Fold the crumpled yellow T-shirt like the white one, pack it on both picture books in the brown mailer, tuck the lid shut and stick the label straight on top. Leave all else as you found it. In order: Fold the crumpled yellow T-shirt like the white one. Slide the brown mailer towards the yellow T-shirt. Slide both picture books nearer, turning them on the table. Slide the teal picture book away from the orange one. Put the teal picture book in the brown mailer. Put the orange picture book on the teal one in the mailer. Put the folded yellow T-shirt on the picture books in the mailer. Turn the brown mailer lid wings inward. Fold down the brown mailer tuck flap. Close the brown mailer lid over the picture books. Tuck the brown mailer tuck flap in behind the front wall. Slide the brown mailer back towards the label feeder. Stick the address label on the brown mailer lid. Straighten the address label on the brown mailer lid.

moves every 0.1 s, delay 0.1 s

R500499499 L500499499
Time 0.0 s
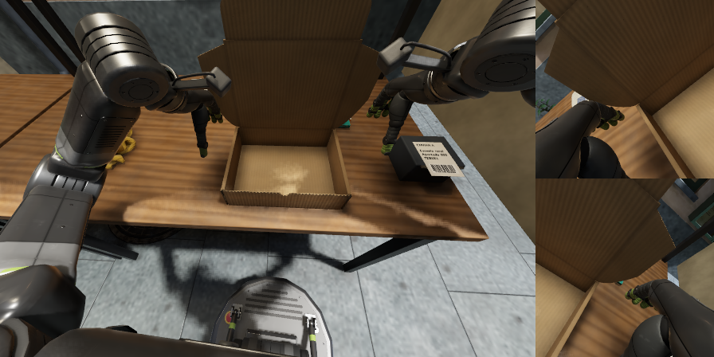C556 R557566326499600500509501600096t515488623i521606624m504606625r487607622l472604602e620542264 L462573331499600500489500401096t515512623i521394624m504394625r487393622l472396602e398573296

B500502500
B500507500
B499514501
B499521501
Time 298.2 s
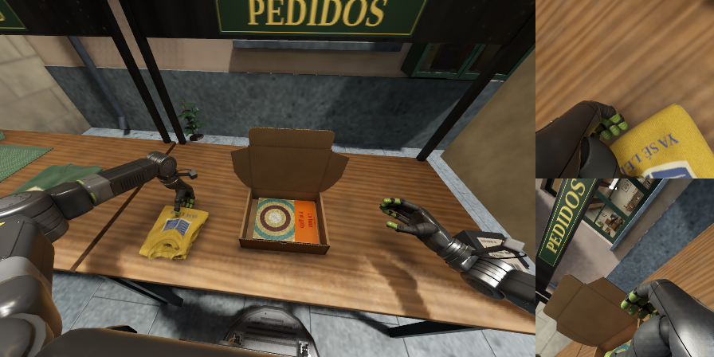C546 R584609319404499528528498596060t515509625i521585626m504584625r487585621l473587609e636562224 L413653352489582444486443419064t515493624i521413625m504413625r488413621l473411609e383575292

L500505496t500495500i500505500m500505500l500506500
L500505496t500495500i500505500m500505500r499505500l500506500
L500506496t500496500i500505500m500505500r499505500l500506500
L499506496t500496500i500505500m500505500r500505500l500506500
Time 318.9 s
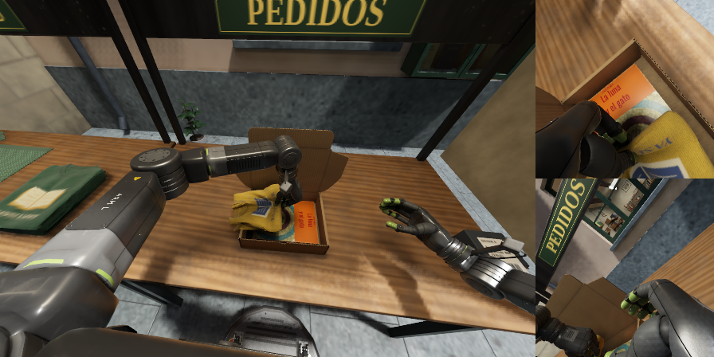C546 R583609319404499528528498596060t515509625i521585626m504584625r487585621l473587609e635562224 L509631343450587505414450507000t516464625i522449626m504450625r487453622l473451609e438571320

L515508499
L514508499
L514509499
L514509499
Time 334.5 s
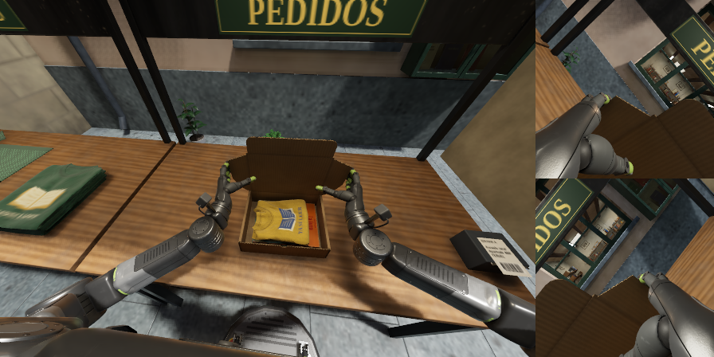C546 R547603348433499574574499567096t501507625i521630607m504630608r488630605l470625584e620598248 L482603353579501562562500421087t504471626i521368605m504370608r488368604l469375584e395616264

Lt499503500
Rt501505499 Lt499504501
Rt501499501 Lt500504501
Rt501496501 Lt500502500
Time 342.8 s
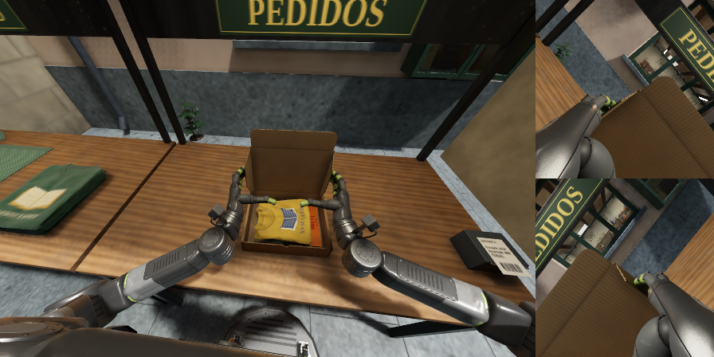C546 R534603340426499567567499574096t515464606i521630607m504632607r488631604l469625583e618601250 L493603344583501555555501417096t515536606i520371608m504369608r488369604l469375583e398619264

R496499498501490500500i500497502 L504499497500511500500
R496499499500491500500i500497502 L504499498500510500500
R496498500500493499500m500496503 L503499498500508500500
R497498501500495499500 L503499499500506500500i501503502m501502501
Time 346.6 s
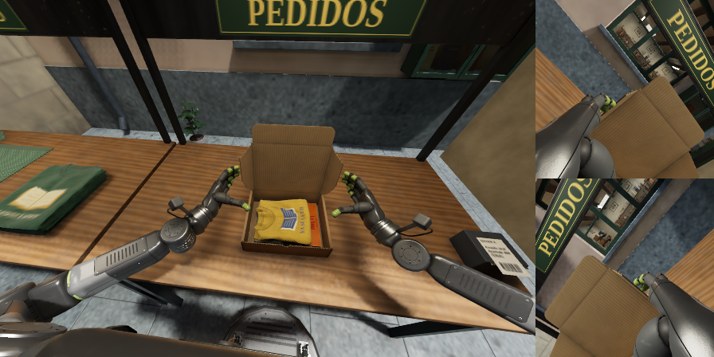C546 R549603335410499545545498590096t515464606i521630607m504630609r487631605l469625583e630585236 L481604341596501529529500404096t515536606i521371607m504369608r488369605l469375583e380603258

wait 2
R497498499501501497500t500505506i500494505m500494505r500494505l502495506 L499499501
R493497498502502493500t500511509i500488509m500488509r500488509l503490511 L498498501499500500500
R489494497503504488500t500511509i500488510m500488510r500488510l502490511 L497497501498500500500
R486493496503505485500t500509507i500488509m500488509r500488509l501490510 L496496501497500500500
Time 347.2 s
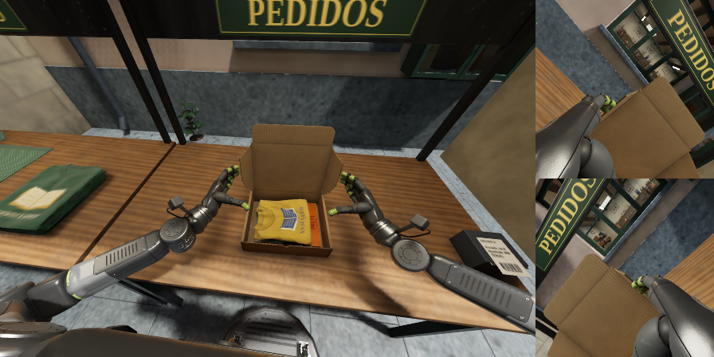C546 R547603334411503546546494589096t515470612i521622613m504622615r487623611l471619590e630585237 L481603341596501529529500404096t515536606i521371607m504369608r488369605l469375583e379603258

R484492496504506482500t500506504i500489508m500488508r500488508l500489509 L496496501497500501500
R483492497504505482500t500504502i500487507m500487506r500487506l500489508 L497495502497500501500
R483491500504505482500t500504502i500485506m500487504r500487504l500490506 L497495502497500500500
R484491502504505482500t500505503i500485504m500488502r500488502l501490506 L498496501497500500500
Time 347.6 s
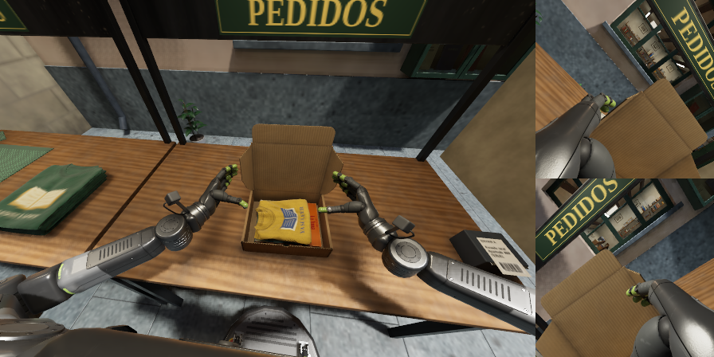C546 R542601333417520553549479585096t515479618i521608623m504608624r488608621l472606601e630583241 L480602341596503529529496404096t515536606i521371607m504369608r488369605l469375583e377599260

R484491503504506481500t500507504i500491501m500494500r500493501 L498497501497500500500
R485491503504506481500t500508504m500495500r500495500 L498496501497500500500
R484490505504505482500t500510504m500497500 L497496501
R483489506504505482500t500512502 L497496500498500501500
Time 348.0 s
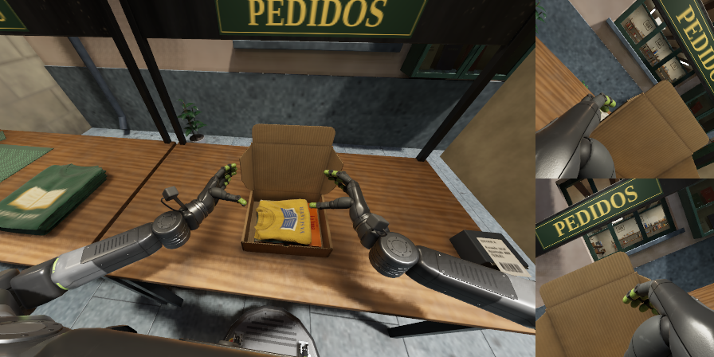C546 R537598335428536560549463579096t515486622i521596625m504598625r488598622l473598606e627585248 L479601342596504529529492405096t515536606i521371607m504369608r488369605l469375583e376595262

R482489507504505482500t500507502i500496501m500498500 L498496500498500501500
R483490507504506482500t500502500i500500501m500499500 L498497501498500500500
R484490509504506481500t500502501i500499501 L498497501498500500500
R485489510504506482500t500514501i500495500m500497500 L498497501498500500500
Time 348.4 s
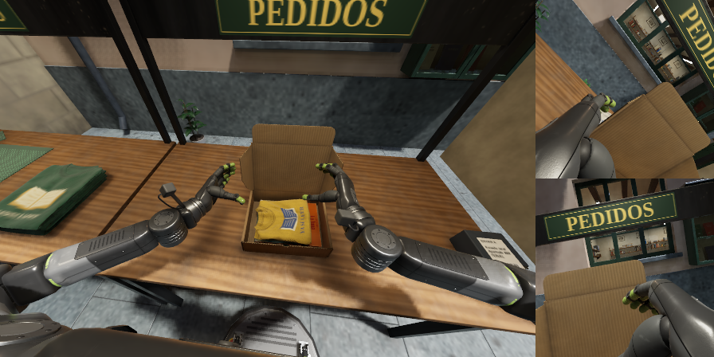C546 R531595337443547567544449574086t515495625i521595626m504596625r488597622l473597606e622588259 L478600342596505529529490405096t515536606i521371607m504369608r488369605l469375583e374592263

R485489510504505482500t500501500i500501499m499500500 L499497501497500500500
R486488510504505482500t500501500i500501500m500499500 L499498501
R486488511504506482500t500494499i500504500m500502500 L499497501498500500500e496490505
R487486512504506482500t500498499 L499497500499500501500e496489505
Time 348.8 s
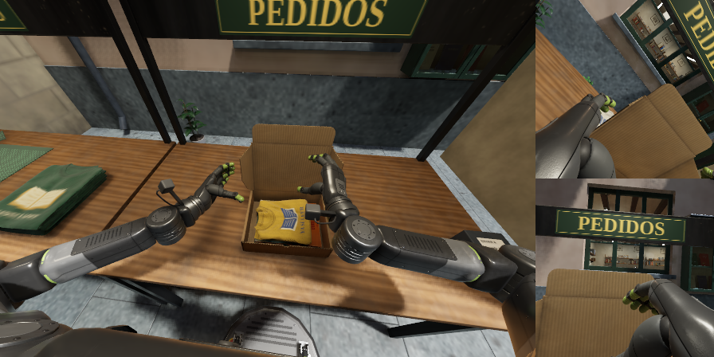C546 R526591341460555573535435568081t515499625i521595626m504595625r488597622l473597606e614589271 L477599342596506529530487405096t515536606i521371607m504369608r488369605l469375583e374590264

R486483515504506482500 L499497500498500501500
R487481518504505482500e476486532
R488481520504505482500e476484531 L499497500
R489482522504506482500e477482528 L499497500499500500500e498493503
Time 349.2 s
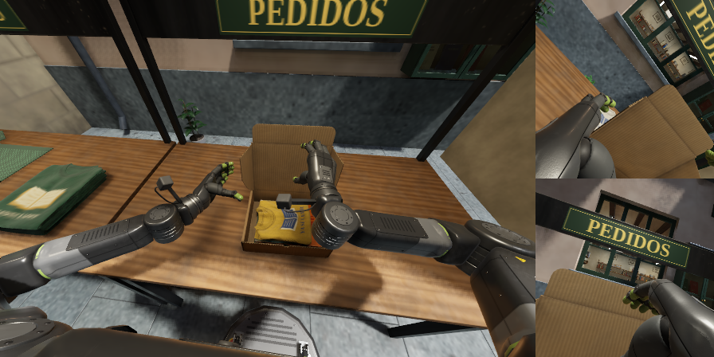C546 R521585348479559578523425562083t515498624i521596626m504596625r488597622l473597606e604587283 L477598342595507529530485406096t515536606i521371607m504369608r488369605l469375583e373586265

R491483523504506482500e477485524 Le498490504
R492485525504505483500e478490518 L500497500498500500500
R496489528504505485500e482498512 L500499500
R498492530504504487500e486499509 L499497500498500501500
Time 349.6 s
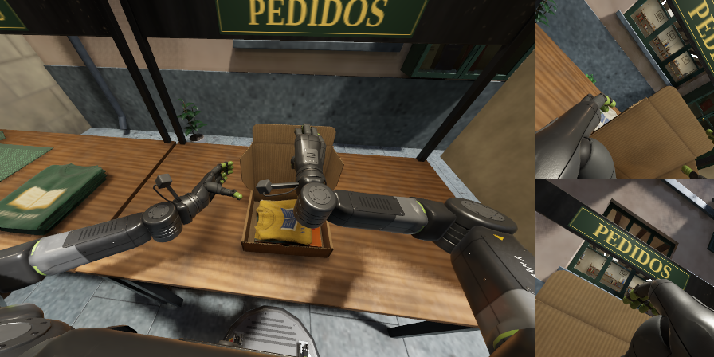C546 R519579357499557582509418557083t515498624i521596626m504596625r488597622l473597606e596581292 L476597342595507529530483406096t515536606i521371607m504369608r488369605l469375583e372584266

R502496531504502492500e491498506 L499497500
R503498530504501496500e496496504 L499496500499500500500
R504499526503500500500 L500497500499500500500e498493503
R502499519 L500497499499500500500e498491504
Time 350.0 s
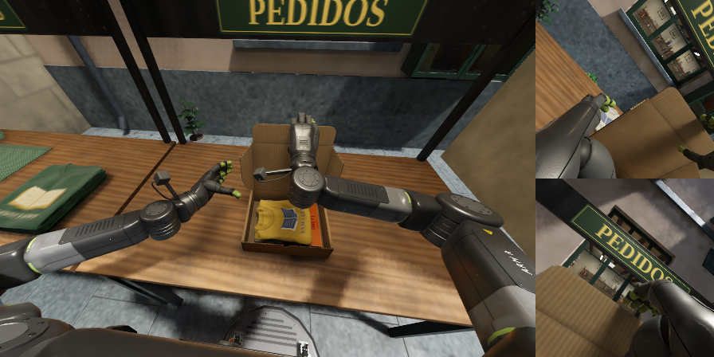C546 R519578369507553584502415553083t515498624i521596626m504596625r488597622l473597606e592581295 L476597343595508529530482406096t515536606i521371607m504369608r488369605l469375583e371582267

R502499511
R501499504501500500500
hold
L502499499
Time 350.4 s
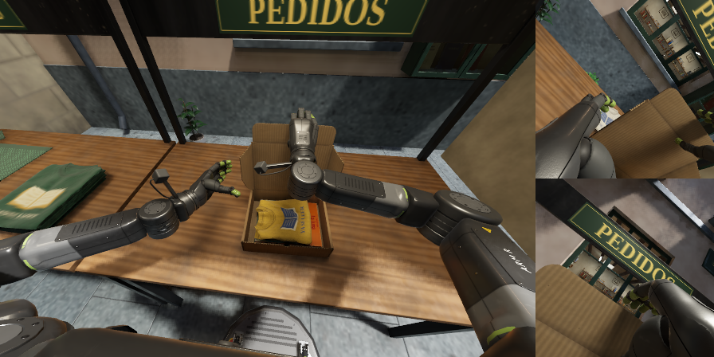C546 R519577373506552585503415552083t515498624i521596626m504596625r488597622l473597606e591580296 L475596343595509529530481406096t515536606i521371607m504369608r488369605l469375583e371579267

hold
hold
R502499498
L502499499
hold
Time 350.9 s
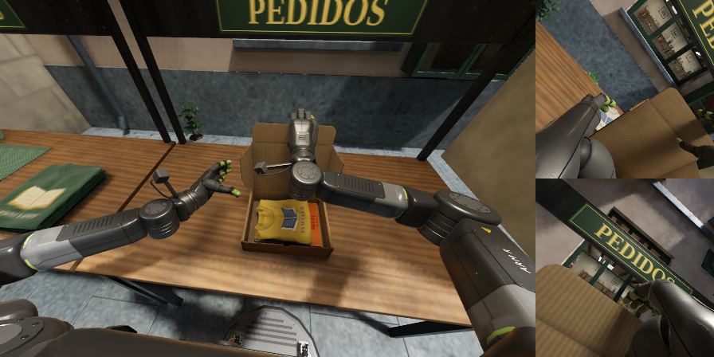C546 R519577373506552585503415552083t515498624i521596626m504596625r488597622l473597606e591580296 L476596343595509529530481406096t515536606i521371607m504369608r488369605l469375583e371579268

R502499498
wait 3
R502501501
R502503502501500500500
R501507503502500500500
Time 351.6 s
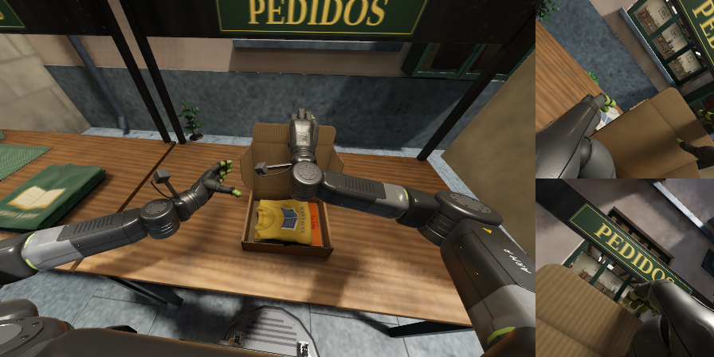C546 R519578373506552585503415552083t515498624i521596626m504596625r488597622l473597606e591580296 L476596343595509529530481406096t515536606i521371607m504369608r488369605l469375583e371579268

R501509502502500500500
R501511501503500500500
R501511499504500500500
R501509497506500500500
